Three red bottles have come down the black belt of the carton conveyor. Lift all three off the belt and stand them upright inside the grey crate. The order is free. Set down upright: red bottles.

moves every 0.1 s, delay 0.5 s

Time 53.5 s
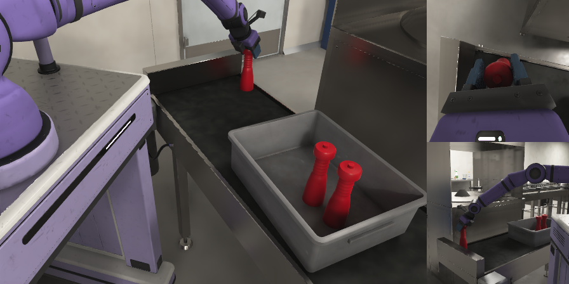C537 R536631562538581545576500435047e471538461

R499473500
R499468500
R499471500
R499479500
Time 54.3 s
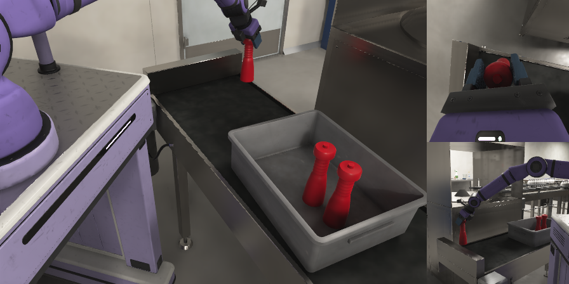C537 R535621562538581545576500435047e471530461

R499480495501501500500
R501468489501503500500
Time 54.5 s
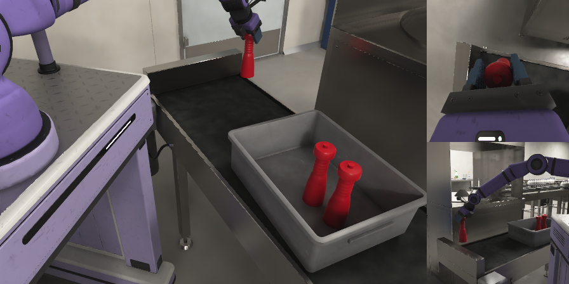C537 R535617562538581545576500435047e471527460

R502461480500505500500
R504460470499507500500
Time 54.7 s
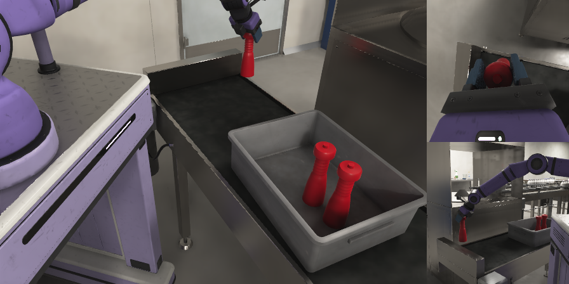C537 R535616562538581545576500435047e471526460

R506465461499510500500
R508471453500513500500
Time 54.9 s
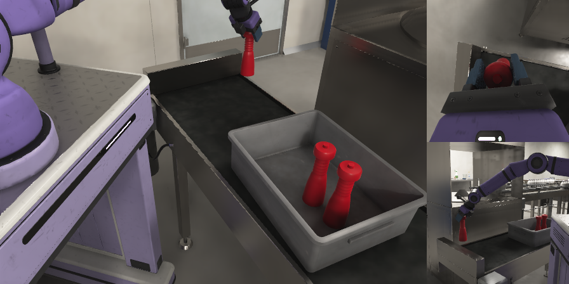C537 R535613562538581545576500435047e471525460

R508477450500515500500
R509484449499517500500
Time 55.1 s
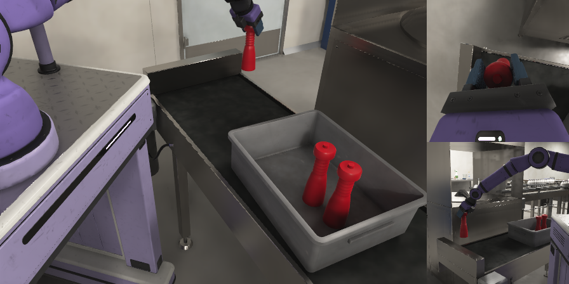C537 R536606559539581544574501433047e470518459

R509488448499518500500
R508491447499519500500
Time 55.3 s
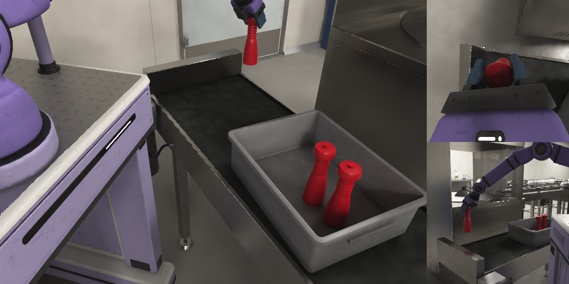C537 R537598552542581542570500429047e468507457

R508493446500519500500e482483498
R508494446500518499500
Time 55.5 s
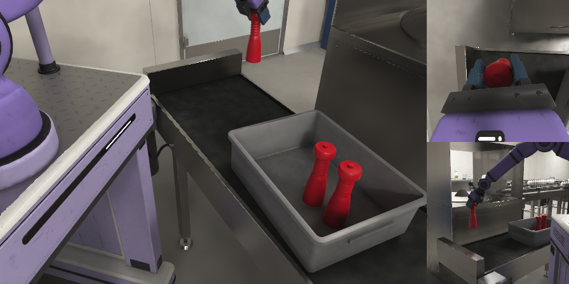C537 R539592541546581538562501422047e465496454

R509495445499518499500
R508497445499519500500
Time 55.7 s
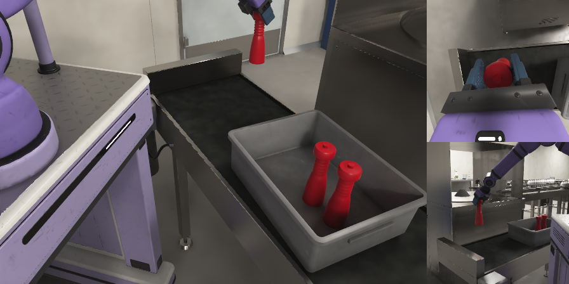C537 R541589530550581531552501414047e460489453

R508498444500519500500
R507498444500519500500
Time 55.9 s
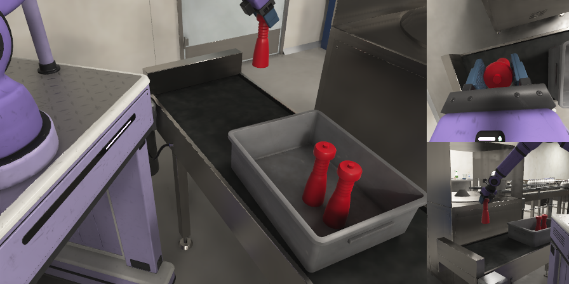C537 R543588518554581523539501408047e455484452

R507499445499519500500
R507500445499519500500
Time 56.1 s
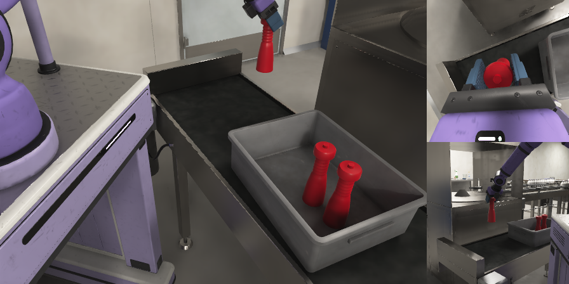C537 R545587506557581516527501404047e452481451

R508499445500519500500
R508499445500519500500
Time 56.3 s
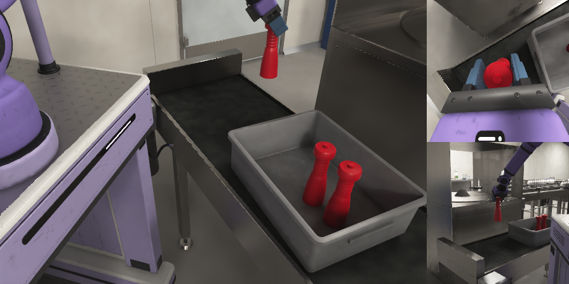C537 R547586494559581508512501401047e449479451

R508500446499518500500
R508501444499517500500
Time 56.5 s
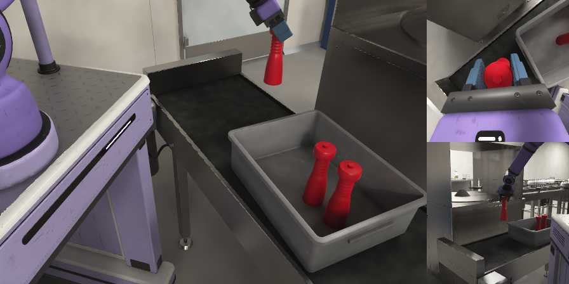C537 R549586482559581500498501400047e447478451

R507503446500515500500e514500493
R506513450500513500500
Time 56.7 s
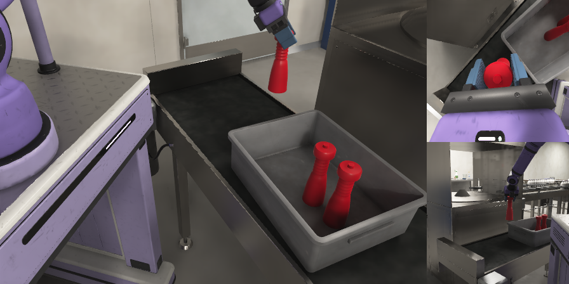C537 R550586473559581493487500401047e447477451

R505525456500511500500
R504537468500508500500
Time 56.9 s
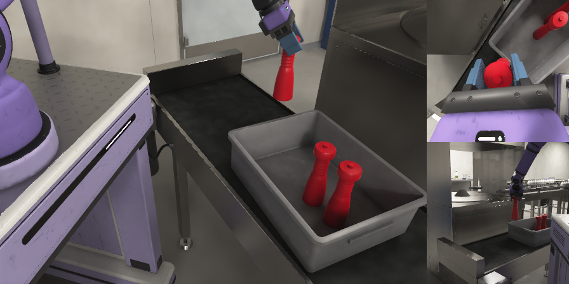C537 R552587458556581483470501405047e448477450

R502545479500505500500
R500550488500503500500
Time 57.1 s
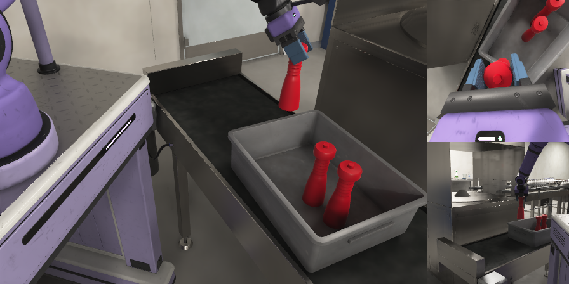C537 R554587446554581476458500409047e450477450

R499551495
R499546499
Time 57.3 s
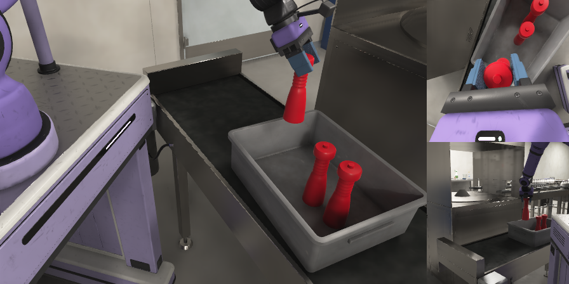C537 R555590438552581472452500412047e454478448

R499539500
R498528500
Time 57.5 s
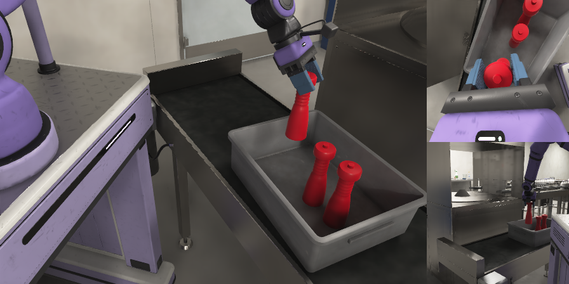C537 R557600429549581468445500416047e458483450

R498517500
R499510500
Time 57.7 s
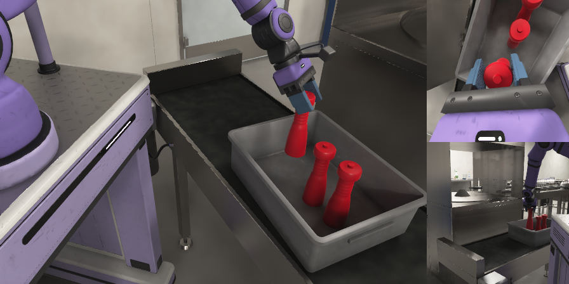C537 R557612427548581467444500417047e463492453

R499506500
hold
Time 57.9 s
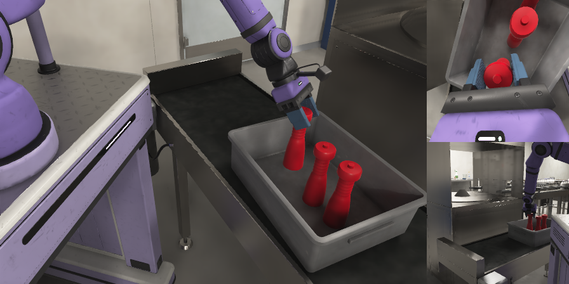C537 R557622427548581467444500417047e465501456

hold
R499502499500500500500
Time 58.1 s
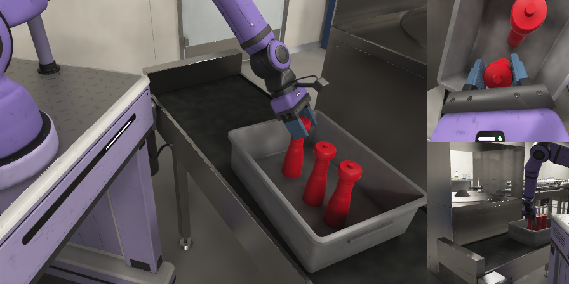C537 R557628427549581467444500417047e467507457

hold
R499499500
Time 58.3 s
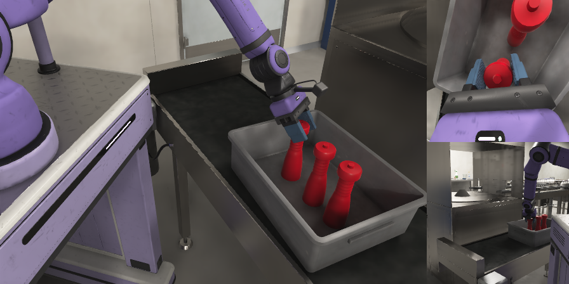C537 R557630427549581467444500417047e468509458

hold
hold
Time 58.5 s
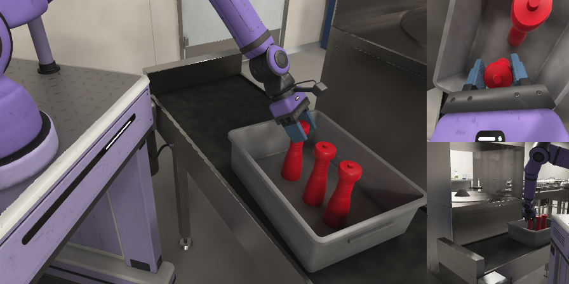C537 R557630427549581467444500417047e467509458

hold
hold
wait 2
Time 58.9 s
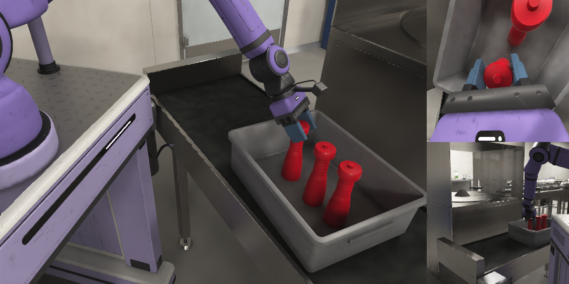C537 R557630427549581467444500417047e467509458

hold
R499499500500500500540
R499499500500500500540
R499499500500500500540
R499498499500500500524
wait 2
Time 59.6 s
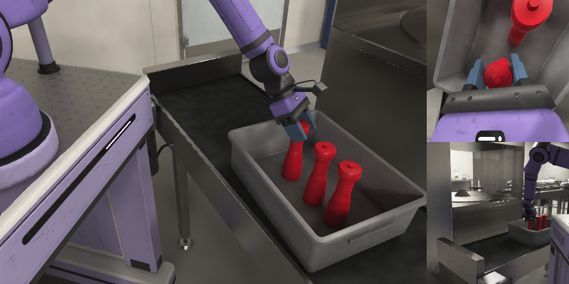C537 R557630427549581467444500417047e467509458

hold
R499495500
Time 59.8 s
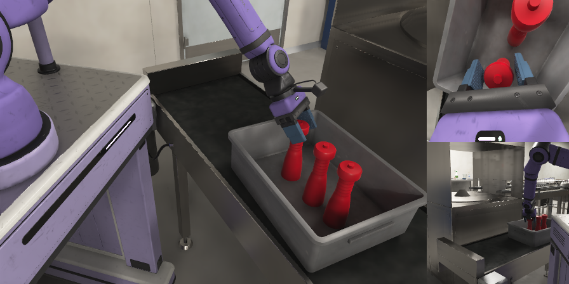C537 R557630427549581467444500417059e467510458

R499489499
R499478499
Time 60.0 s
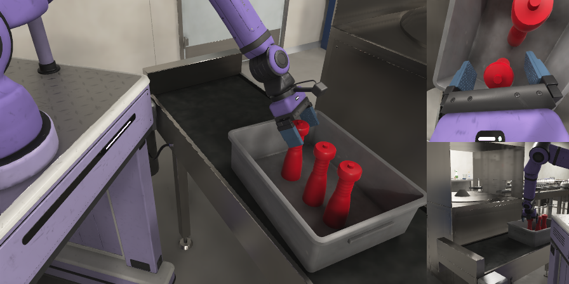C537 R557630427549581467444500417094e467509458

R499466499
R496458499
R492454496
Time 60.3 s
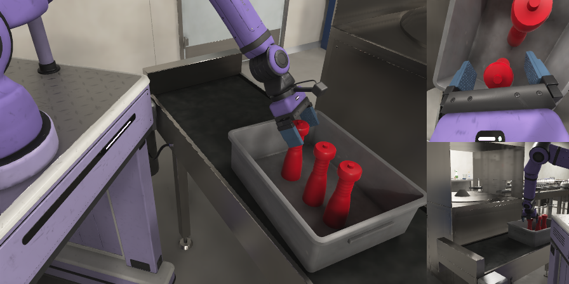C537 R557630427549581467444500417094e467509458

R488456493
R482463491
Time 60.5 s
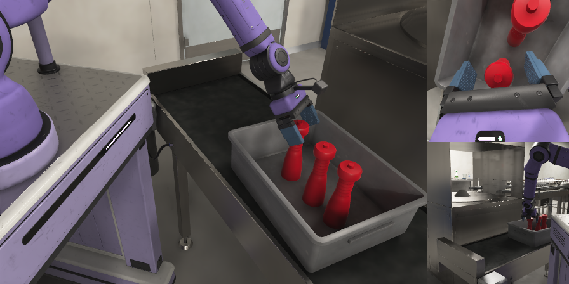C537 R557628427549581467444500417094e467508458

R482472492
R485481493
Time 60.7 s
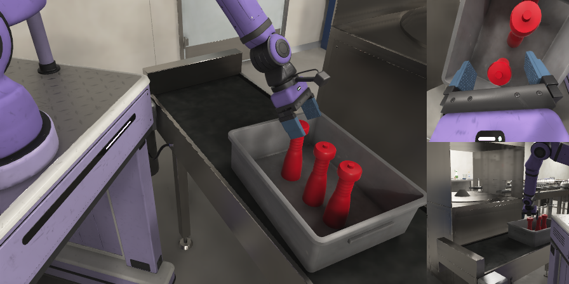C537 R557621427549581467444500417094e465502456

R491490495
R496496498
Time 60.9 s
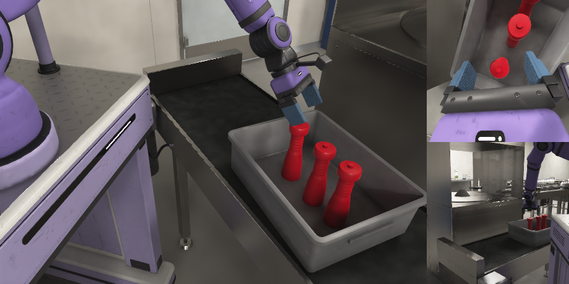C537 R555611426549581467444500417094e462493454

hold
hold
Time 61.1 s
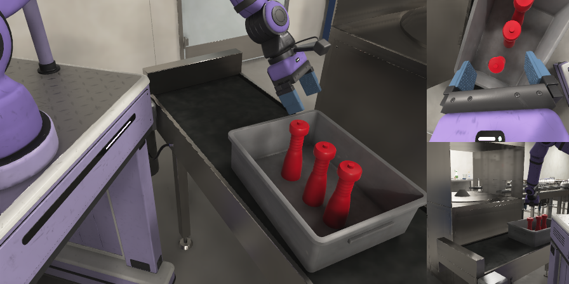C537 R553605425549581467444500417094e458486452

hold
hold
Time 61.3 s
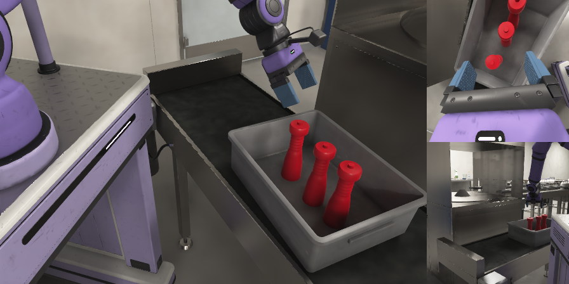C537 R549599423549581467444500417094e454482451

hold
hold
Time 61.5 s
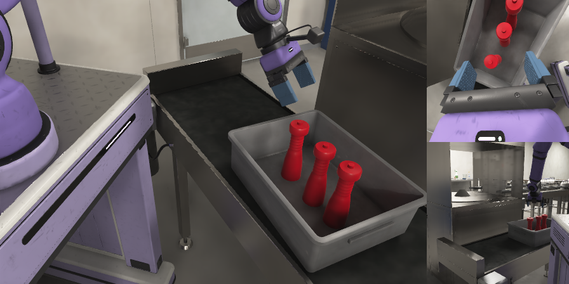C537 R548598422549581467444500417094e454481450

hold
hold
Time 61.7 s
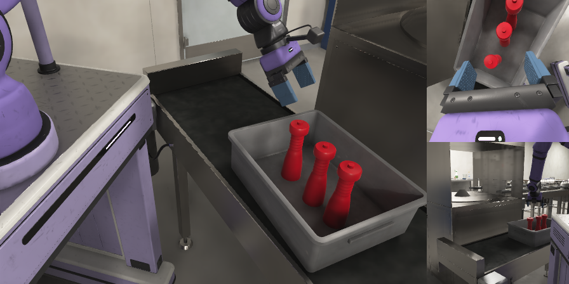C537 R548598423549581467444500417094e454481451

hold
hold
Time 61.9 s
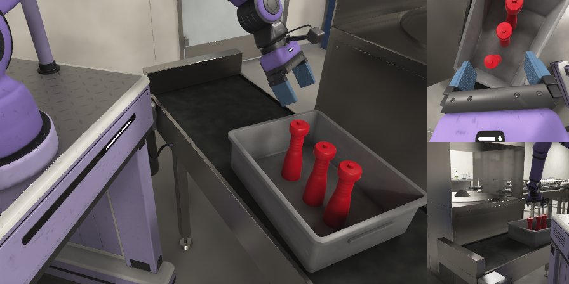C537 R548598423549581467444500417094e454481451

hold
hold
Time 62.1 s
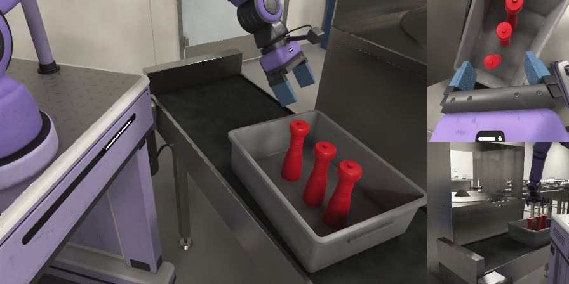C537 R548598423549581467444500417094e454481451

done
